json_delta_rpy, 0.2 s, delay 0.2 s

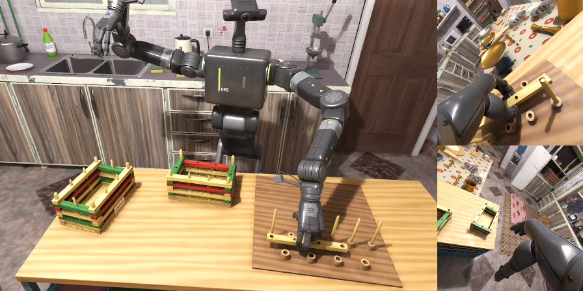R 311 -427 503, 0 0 -100, 99 -14 0, 96, tips 15 -12 123, 21 106 124, 4 106 125, -13 107 122, -28 104 102. L 660 358 58, 0 0 -100, -99 -12 0, 18, tips 15 -32 124, 24 -64 125, 6 -64 125, -9 -40 60, -21 -39 54. Base. Camera 1331 257 806, -82 -21 -54, -26 97 2

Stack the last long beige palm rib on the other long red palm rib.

{"right": {"position": {"x": -0.3, "y": 0.0, "z": 0.1}}, "left": {"position": {"x": -14.3, "y": -21.4, "z": 43.4}, "rotation": {"roll": -0.2, "pitch": 0.1, "yaw": 0.1}, "grip": 0.03, "ring": {"ring_x": -0.9, "ring_y": -0.8, "ring_z": -1.4}, "little": {"little_x": -0.4, "little_y": -1.0, "little_z": -1.8}}}
